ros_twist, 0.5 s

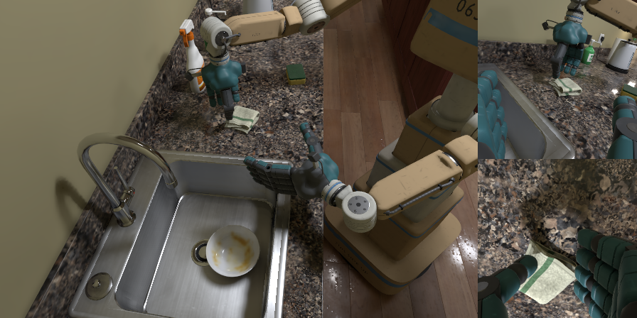R 570 -485 933, 0 1 -100, -40 -92 -1, 55, tips 0 -43 180, 43 38 184, 14 38 184, -14 38 184, -43 38 184. L 591 -168 991, 0 -99 -11, -97 -2 23, 156, tips 0 97 180, 43 -93 183, 14 -93 183, -14 -93 183, -43 -93 183. Camera 974 258 1650, -32 -56 -77, -81 58 -8

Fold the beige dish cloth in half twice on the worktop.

right_twist: {linear: {x: 0.012, y: -0.001, z: -0.003}, angular: {x: 0.06, y: -0.01, z: 0.58}}
right_gripper: {position: 0.037}
right_thumb: {thumb_x: 0.000, thumb_y: 0.012, thumb_z: 0.000}
right_index: {index_x: 0.000, index_y: -0.014, index_z: 0.000}
right_middle: {middle_x: 0.000, middle_y: -0.014, middle_z: 0.000}
right_ring: {ring_x: 0.000, ring_y: -0.014, ring_z: 0.000}
right_little: {little_x: 0.000, little_y: -0.014, little_z: 0.000}
left_twist: {linear: {x: 0.000, y: 0.000, z: 0.000}, angular: {x: 0.00, y: 0.00, z: 0.00}}
left_gripper: {position: 0.156}
left_thumb: {thumb_x: 0.000, thumb_y: 0.000, thumb_z: 0.000}
left_index: {index_x: 0.000, index_y: 0.000, index_z: 0.000}
left_middle: {middle_x: 0.000, middle_y: 0.000, middle_z: 0.000}
left_ring: {ring_x: 0.000, ring_y: 0.000, ring_z: 0.000}
left_little: {little_x: 0.000, little_y: 0.000, little_z: 0.000}
